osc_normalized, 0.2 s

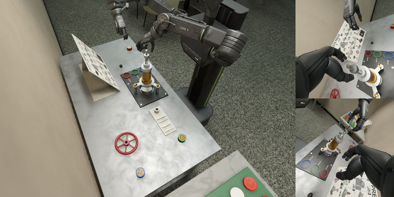R 493 -239 322, 0 0 -100, 11 99 0, 45, tips 13 10 104, 20 68 106, 5 68 105, -8 34 55, -17 33 50. L 457 -16 347, 0 0 -100, -77 64 0, 49, tips 13 -9 105, 20 -70 105, 5 -70 105, -8 -34 55, -18 -33 50. Base. Camera 816 653 916, -29 -53 -80, -88 48 0

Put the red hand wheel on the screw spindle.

[0.000, 0.000, 0.000, 0.000, 0.000, 0.000, -0.13, 0.000, 0.000, 0.000, 0.000, 0.000, 0.000, 0.000, 0.000, 0.000, 0.000, 0.000, 0.000, 0.000, 0.000, 0.000, 0.122, 0.162, 0.050, 0.003, 0.004, 0.162, -0.21, 0.000, 0.000, 0.000, 0.000, 0.000, 0.000, 0.000, 0.000, 0.000, 0.000, 0.000, 0.000, 0.000, 0.000, 0.000, 0.000, 0.000, 0.000]
